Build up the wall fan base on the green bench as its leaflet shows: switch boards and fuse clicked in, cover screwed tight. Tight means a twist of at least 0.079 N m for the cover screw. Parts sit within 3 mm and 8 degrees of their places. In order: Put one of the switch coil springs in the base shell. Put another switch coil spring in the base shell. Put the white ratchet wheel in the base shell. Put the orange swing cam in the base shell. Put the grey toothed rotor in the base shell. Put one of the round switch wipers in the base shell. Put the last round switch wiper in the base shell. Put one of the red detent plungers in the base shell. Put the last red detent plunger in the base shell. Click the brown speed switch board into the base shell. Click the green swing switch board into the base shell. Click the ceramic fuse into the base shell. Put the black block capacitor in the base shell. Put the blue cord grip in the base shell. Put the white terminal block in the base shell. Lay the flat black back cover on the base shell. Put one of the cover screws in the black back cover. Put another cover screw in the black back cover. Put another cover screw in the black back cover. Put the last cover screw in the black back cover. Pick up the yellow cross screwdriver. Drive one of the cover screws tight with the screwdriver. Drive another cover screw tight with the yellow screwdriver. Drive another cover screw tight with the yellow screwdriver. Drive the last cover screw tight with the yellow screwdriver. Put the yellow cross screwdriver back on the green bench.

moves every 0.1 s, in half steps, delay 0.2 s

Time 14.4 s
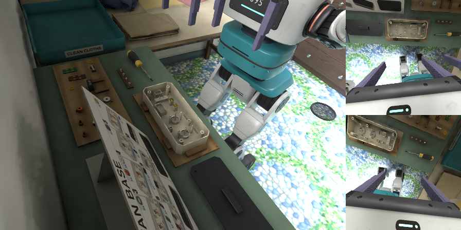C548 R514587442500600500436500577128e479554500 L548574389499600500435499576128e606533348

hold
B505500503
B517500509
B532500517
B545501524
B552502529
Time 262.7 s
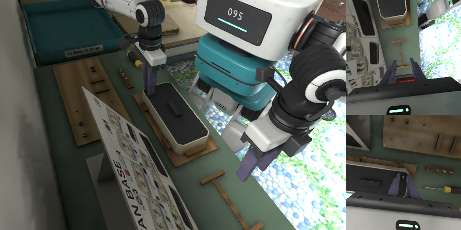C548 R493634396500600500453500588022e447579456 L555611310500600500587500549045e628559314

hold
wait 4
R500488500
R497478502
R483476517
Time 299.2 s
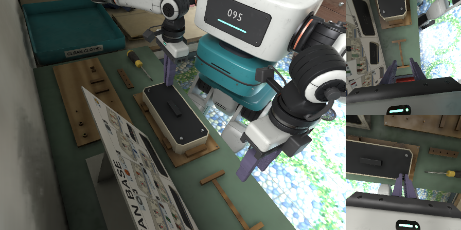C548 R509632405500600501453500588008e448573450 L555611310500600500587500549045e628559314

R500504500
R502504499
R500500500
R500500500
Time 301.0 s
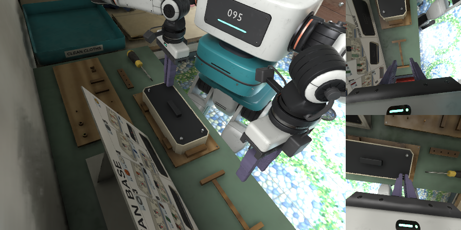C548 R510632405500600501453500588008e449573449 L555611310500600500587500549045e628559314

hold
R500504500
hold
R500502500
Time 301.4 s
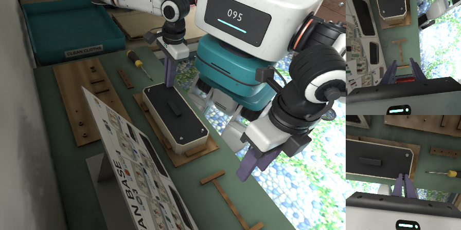C548 R510633405500600501453499588008e448574449 L555611310500600500587500549045e628559314

R500504500
hold
R500504500
hold
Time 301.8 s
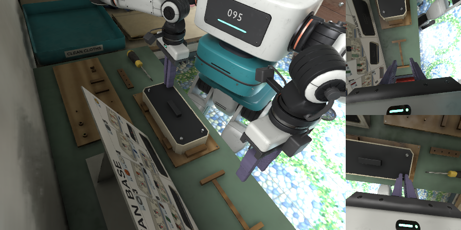C548 R510634405500600501453499588008e448574449 L555611310500600500587500549045e628559314

R500500500
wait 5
R502500499500500500515
R502498499500500500509
hold
hold
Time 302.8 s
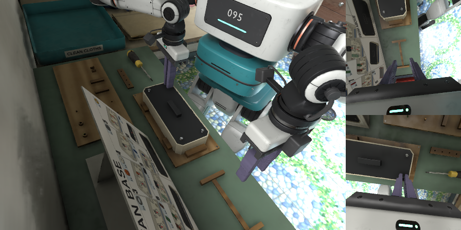C548 R510634405500600501453499588008e448575449 L555611310500600500587500549045e628559314

hold
hold
hold
hold
hold
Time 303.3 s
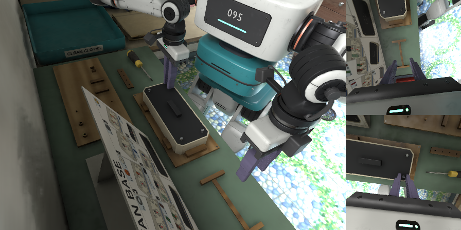C548 R510634405500600501453499588017e449574449 L555611310500600500587500549045e628559314

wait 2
R498486501500500500505
R498472501500500500513
R500466500
R500468500
R501480502
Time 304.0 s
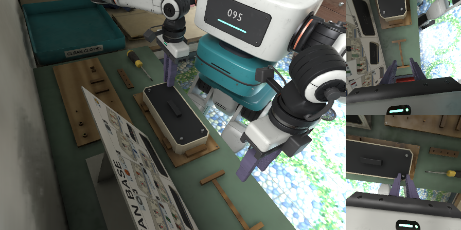C548 R510631405500600501453500588017e448573449 L555611310500600500587500549045e628559314

hold
hold
hold
hold
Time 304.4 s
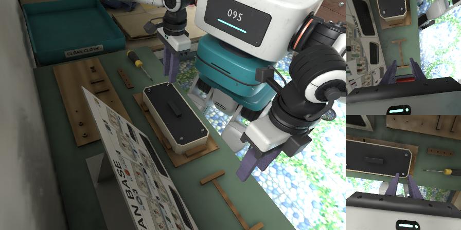C548 R510626405500600501453500588030e449570449 L555611310500600500587500549045e628559314

hold
B500500495
B500500482
L498500501 B500500464
R498500501 B500500449
B500500442
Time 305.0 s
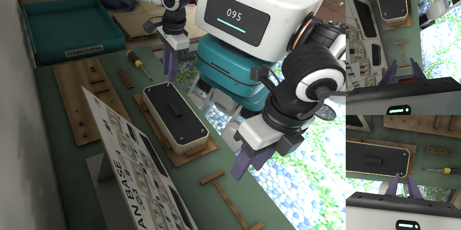C548 R509626408500600501456499590030e449570452 L550611311500600500589500545045e625559313

R498500501 L498500501 B500500444
B500500453
B500500468
R502500499 B500500486
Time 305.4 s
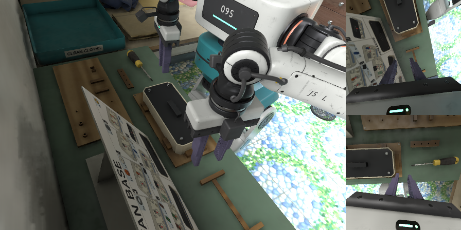C548 R504626421500600500473500596030e454570477 L526611318501600500596499528045e598559306

L503500498
hold
hold
hold
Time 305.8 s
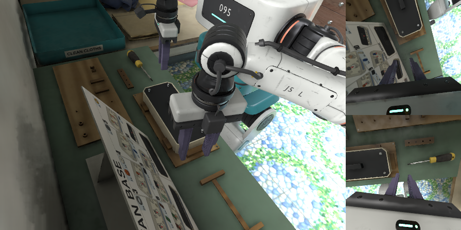C548 R504626423500600501476500597030e455570480 L524611319501600500597499526045e595559306

R498500501500502500504 L500500500
R497500502500506500500
R496502505500510500500
R493502507500514500500
R490502510500518500500
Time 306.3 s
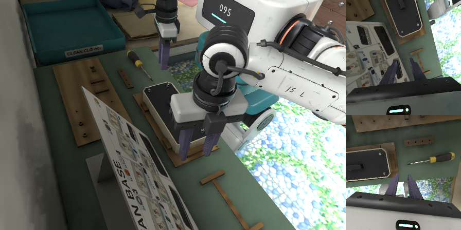C548 R503626423500600501477499597030e455570480 L524611319500600500597500526045e596559306

R486502512500522500500
R484504516500526500500
R484504519500530500500
R482504520500532500505
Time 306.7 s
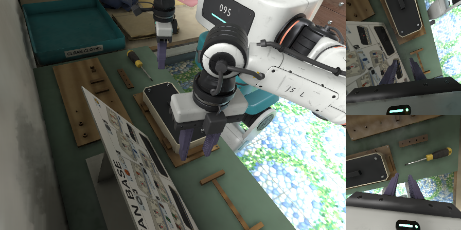C548 R501627425500600500491500600034e455571484 L524611319500600500597500526045e596559306

R481504521500534500503
R480506524500534500500
R480506524500536500505
R477504523500536500500
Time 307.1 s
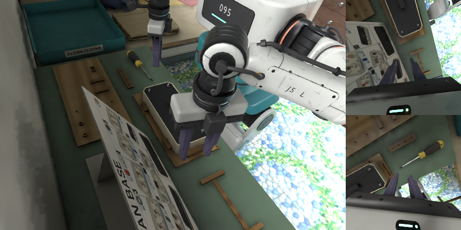C548 R497628429501600500515500599034e456571492 L524611319500600500597500526045e596559306

R474504526500536500500
R475504527501536502503
R477504526501536502500
R476504524502536499500
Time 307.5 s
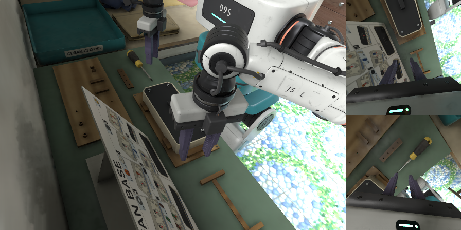C548 R492629434501600500542500591039e458572502 L524611319500600500597500526045e596559306

R477506526500534500500
R477506526500530500500
R476506524500528500504
R476506524500526500500
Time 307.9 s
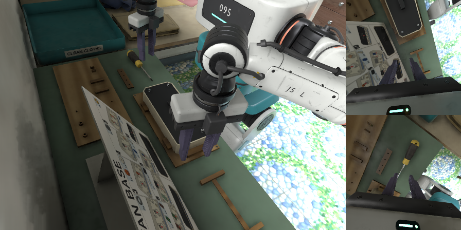C548 R486630440501600500565500576040e461573512 L524611319500600500597500526045e596559306

R477506523501522502500
R478508521501518502500
R480512517500514500500
R488518511500510500500
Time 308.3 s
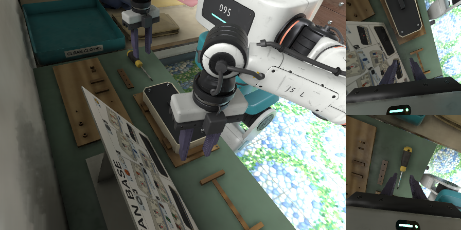C548 R481631445501600500579500562044e465573520 L524611319500600500597500526045e596559306

R496522508
R498522504500502500500e503498505
R498520501
R499514498
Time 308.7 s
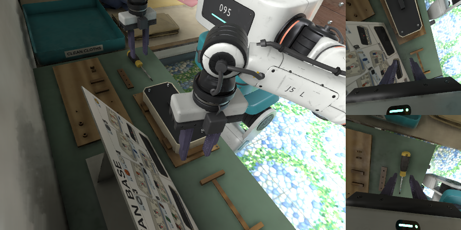C548 R478635448501600500583500555044e467575524 L524611319500600500597500526045e596559306

R500510500
R501508502
R501506502
hold
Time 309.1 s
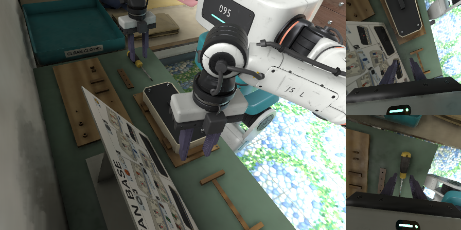C548 R477638448501600500584500555044e467575524 L524611319500600500597500526045e595559306

hold
hold
R499502498500500500494
R497508500
R496512501
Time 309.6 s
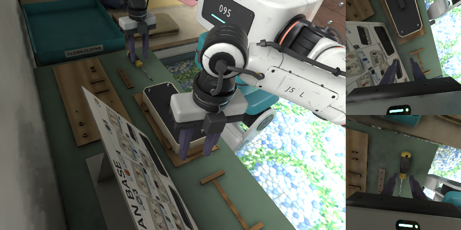C548 R478639449501600500584500555044e467575524 L524611319500600500597500526045e595559306

R495510503500500500504
R497510502
R498512501
R500512500
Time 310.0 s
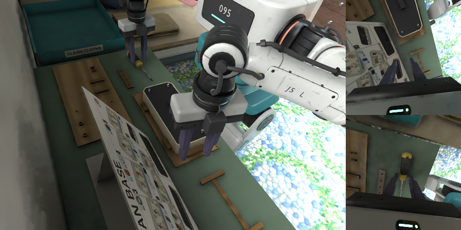C548 R477642449501600500584499555038e468576525 L524611319500600500597500526045e595559306

R500510500
R500510500
R500510500
R500510500
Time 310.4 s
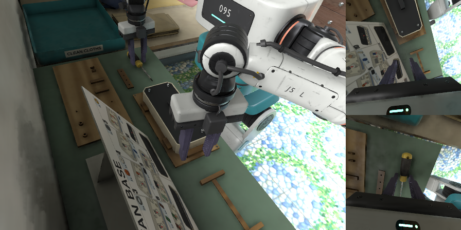C548 R477644449501600500583499555038e468576525 L524611319500600500597500526045e595559306

R500508500
R500508500
R500506500
R500504500
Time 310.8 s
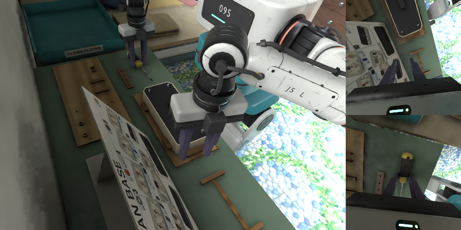C548 R477646449501600500583499555038e468577525 L524611319500600500597500526045e595559306

hold
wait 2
R500500500500500500462
hold
hold
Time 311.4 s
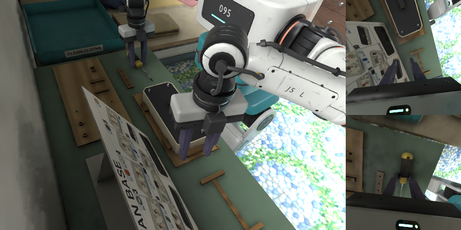C548 R477647449501600500583499555038e468577525 L524611319500600500597500526045e595559306

hold
hold
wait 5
R499490498
R499478498
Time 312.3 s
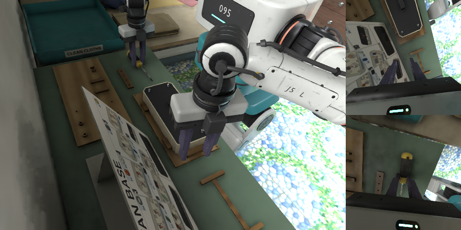C548 R477647449501600500583499555027e468577525 L524611319500600500597500526045e595559306

R500464500500504500500
R500452500500508500500
R500442500500516500500
R502440499502524499500
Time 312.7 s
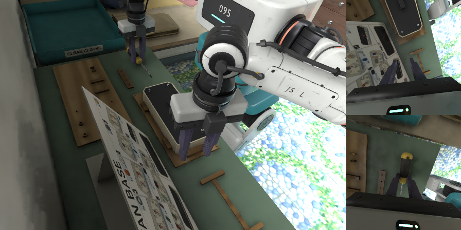C548 R476641449501600499585500553027e468576525 L524611319500600500597500526045e595559306

R502450496502528499500
R503462493500532500500
R503468490500534500500
R504470488500534500500
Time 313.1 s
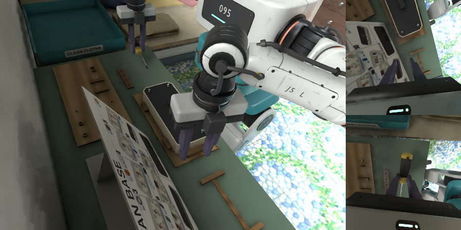C548 R477629448501600500593499537027e467573524 L524611319500600500597500526045e595559306

R504472488500534500500
R505472487500534500500
R506470484503534500500e485482472
R506472481506534501500e483476465
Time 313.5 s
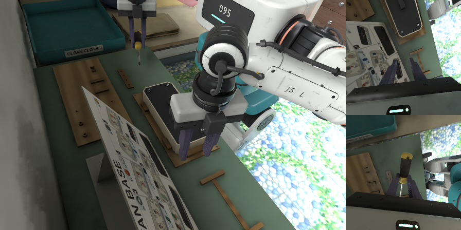C548 R477622446500600499599500511027e465570520 L524611319500600500597500526045e595559306

R508474480507534500500
R506476481509532499500
R505480479508532497500 L498494501
R508486480509534496500 L500492500
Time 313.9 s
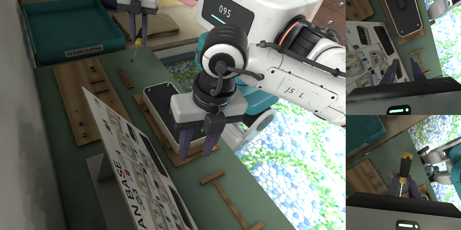C548 R478616442501600504599500484027e461566513 L524611319500600500597499526045e595560306

R508486477508534497500e491476462 L500486500
R510486476508532497500e495466462 L500482500500502500500
R511486478509530496500e495472462 L498476501500504500500
R511486478511530495500e494480460 L498474501500506500500
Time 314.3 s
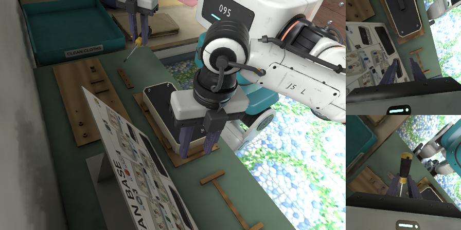C548 R480613437505599510592499460027e459562503 L524609319501600500597499526045e595559306

R509486479513530491500e498476462 L499472506500508500500
R509488479515530490500e500472466 L496470512500508500500
R508486480514530488500e501480467 L493468517500510500500
R508486480514528488500 L490464524500512500504
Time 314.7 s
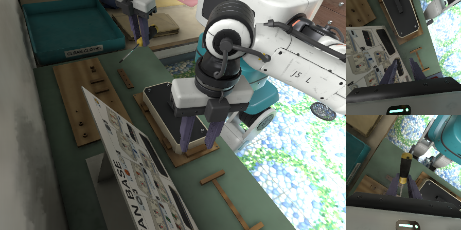C548 R482610433514597517580500439027e458556495 L523603320500600500598500521045e594556306

R509486479512528486500 L489464530500514500500e480472509
R511486478512528486500 L489462532500514500500e483458514
R511488478510528486500 L488462538500516500500e485452518
R510488476508528484500 L487460541500516500506e481458518
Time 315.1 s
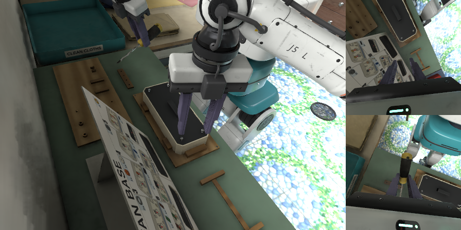C548 R484607428528593523564500423027e458553488 L521595326500600500599500511045e590552308

R508486477508530484500 L485460545500518500500e478462521
R509486479510528483500 L486462549500518500497e477458523
R511486478507528483500 L484460553500518500500e474460526
R511486478506530484500 L480460555500520500500e467466526
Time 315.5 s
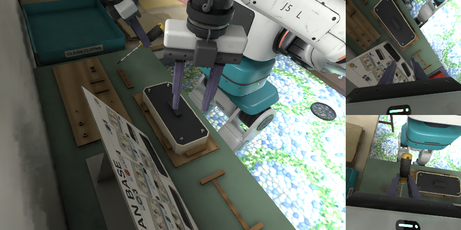C548 R486604423544587522545500411027e457554483 L518586335501600500600499498051e586542312

R509488479505530482500 L480464558502520499500e465468527
R508488480505528482500 L478464559503520500500e473460534
R508488480505528482500 L479466561501520502500e472462537
R508486480503530480500 L479468564500520500500e465470534
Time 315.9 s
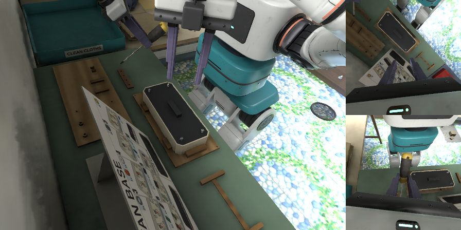C548 R489602419559579514524499403027e457555483 L514578348501600500599499483048e579534318

R509486481501528480500 L477470565500520500500e461476535
R506488481501528480500 L476472563500520500503e462480536
R506492481499530481500 L478474562501520502500e462484536
R507494483499530481500 L477476561501518502500e463484538
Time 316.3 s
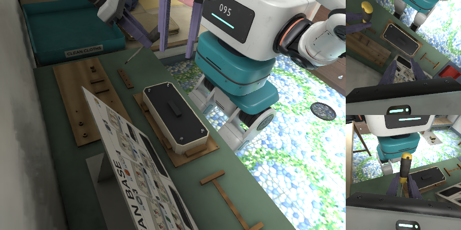C548 R491599415572569502503500400027e456558486 L509571361501600499595499468048e572526326

R507496483499528481500 L477482561500518500500e463486541
R506496484496528481500 L478488562500518500500e464488540
R505496487495528482500 L478492559501516502500e466492539
R504496488495528482500 L478492559501516502500e469494539
